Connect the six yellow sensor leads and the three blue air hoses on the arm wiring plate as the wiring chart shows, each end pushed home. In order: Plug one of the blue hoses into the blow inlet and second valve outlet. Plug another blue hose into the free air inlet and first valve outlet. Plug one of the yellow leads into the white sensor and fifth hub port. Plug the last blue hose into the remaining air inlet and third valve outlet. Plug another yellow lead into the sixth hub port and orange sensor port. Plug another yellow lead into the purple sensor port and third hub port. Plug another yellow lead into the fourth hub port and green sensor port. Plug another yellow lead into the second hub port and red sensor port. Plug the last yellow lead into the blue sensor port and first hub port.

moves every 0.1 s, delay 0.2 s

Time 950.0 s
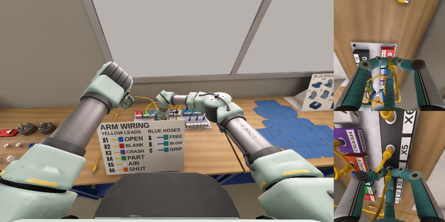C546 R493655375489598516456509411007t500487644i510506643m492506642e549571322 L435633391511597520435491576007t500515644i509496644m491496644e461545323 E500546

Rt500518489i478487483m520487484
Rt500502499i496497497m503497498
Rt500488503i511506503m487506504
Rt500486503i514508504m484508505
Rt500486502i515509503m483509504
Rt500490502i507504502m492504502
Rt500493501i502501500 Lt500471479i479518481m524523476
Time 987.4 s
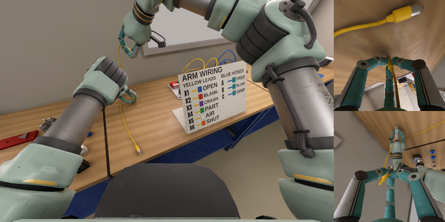C546 R465540371449577539439500420007t500485646i506507642m495507642e554514316 L447619391545587521461497592009t500514644i510495643m489494643e458542323 E500546

Lt500484491i482511487m519511487
Lt500485491i483510487m518511487
Lt500482489i479512484m522513484
Lt500477484i474515477m527516477
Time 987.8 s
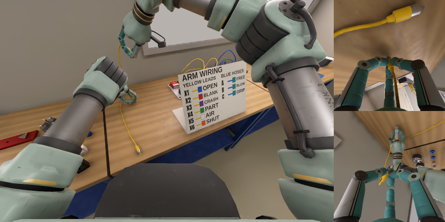C546 R465540371449577539439500420007t500485646i506507642m495507642e554514316 L447619391545587521461497592008t500513644i509495643m490494643e458542323 E500546

Li473516476m528517476
Lt500477484
hold
hold
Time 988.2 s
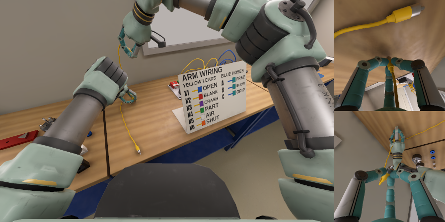C546 R465540371449577539439500420007t500485646i506507642m495507642e554514316 L447619391545587521461497592007t500513643i508495643m490494643e458542323 E500546

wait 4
R500504497 L498492496500500501500
R500512496 L496485492499501503500m527518476
R499525495 L491473486499502506500
R499537494 L487462480498503509500
R498550492 L481450473497505511500
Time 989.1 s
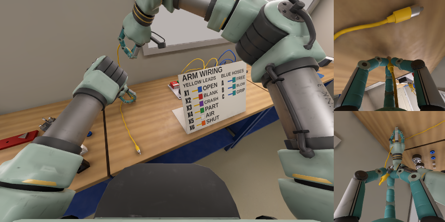C546 R464542371449577539439500420007t500485646i506507642m495507642e555515316 L446617390544587521462497592007t500513643i508495643m490494643e459539323 E500546

R497559491 L477441469496506513500
R496565490 L476436466495506514500
R495567490e504537511 L476435466495506515500
R493567492 L479435468494505514500
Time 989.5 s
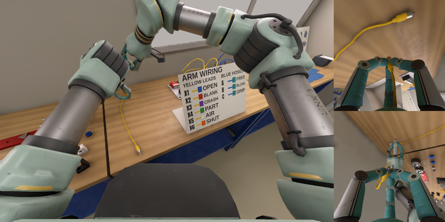C546 R463557369449577539439500421007t500485646i506507642m495507642e558524320 L440602382534593517467495594007t500513643i508495643m490494643e464526319 E500546

R490565494 L483437471494504513500
R485563498 L490439476495503512500
R481561501 L496442481495502510500i474516477m527519475
R478559504 L501444486495501509500
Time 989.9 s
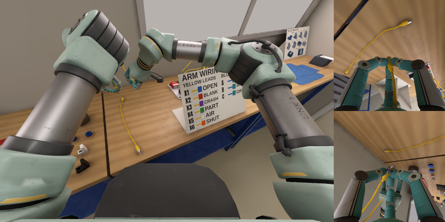C546 R460580367449577539439500420007t500485646i506507642m495507642e557536323 L432580372519598509472496596007t500513643i508495643m490494643e468514314 E500546

R476558507 L504445488495500509500
R475557508 L506446490496500508500
R475556508 L507447490496499508500
R477553507 L507450490496499507500
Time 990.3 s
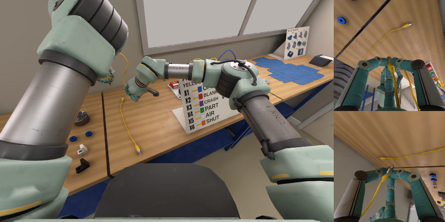C546 R454597369449577539439500420007t500485646i506507642m495507642e550548324 L432566368511599505473498596007t500513643i508495642m490494643e470507309 E500546

R479548506 L506454491496499507500
R483539505 L505463492497500506500
R488529503 L504472494498500504500
R493517501 L503482496
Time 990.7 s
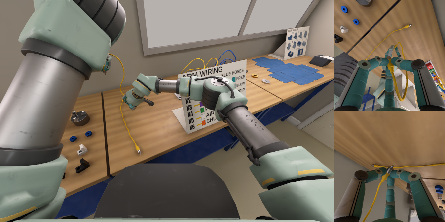C546 R447613372449577539440500420007t500485646i506507642m495507642e541560323 L434551366503600501473500596007t500513643i508495642m490494643e471502306 E500546

R497508500t500522488i483486486m517486486
Rt500514492i491491492m509491492
Rt500498499i507500501m493500501
Rt500486501i519507504m481507504
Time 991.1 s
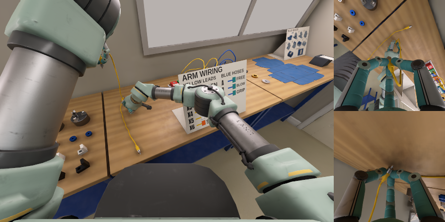C546 R444620373449577539439500420007t500485646i506507643m495508642e538563322 L434545365500600500473500596007t500513643i508495642m490494643e470500305 E500546

Rt500485501i520508504m478509505
Rt500487501i516508503m482508503
Rt500495500i507504501m492503501
R501499498t500499500i505502501m498501500
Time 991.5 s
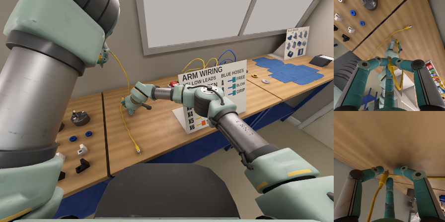C546 R444620373449577539439500420038t500471646i522513646m477514646e538563322 L434545365500600500473500596007t500513643i508495642m490494643e470500305 E500546

Rt500501500i505502501m501500500
hold
R502499498500499499500i506502501
R504497497499498496500i506502502
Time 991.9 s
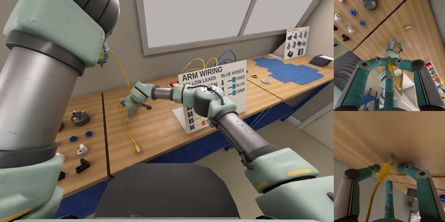C546 R444620373449577539439500420044t500469646i523514646m473516647e538563322 L434545365500600500473500596007t500513643i508495642m490494643e470500305 E500546

R506494496498496493500i507503502
R510491494498494488500i507502502 L501498498i475516478m527519475
R513488492497491485500
R514486491496490483500
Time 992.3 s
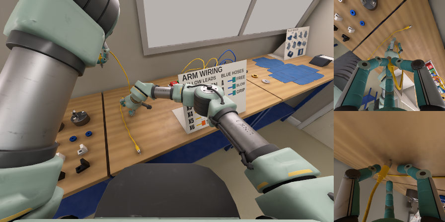C546 R445619373451579537441502419046t500469646i527516647m474516646e537561322 L434545365500600500473500596007t500513643i508495642m490494643e470500305 E500546

R514486491495489484500i498499499
R511488491496491487500i496499499
R509491493496493490500
R506494495
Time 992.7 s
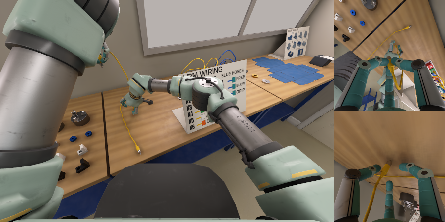C546 R449616370462588529451508413047t500469646i529516647m474516646e534553322 L434545365500600500473500596007t500513643i508495642m490494643e470500305 E500546

hold
hold
hold
hold
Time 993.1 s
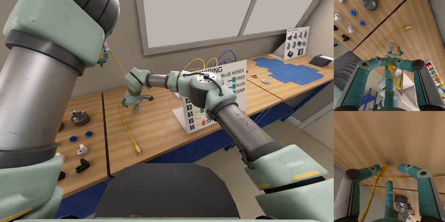C546 R451614369467591525456508411046t500469646i527516647m474516646e532551321 L434545365500600500473500596007t500513643i508495642m490494643e470500305 E500546

hold
R503497494
R506497489
R511496483500502501500e517492504
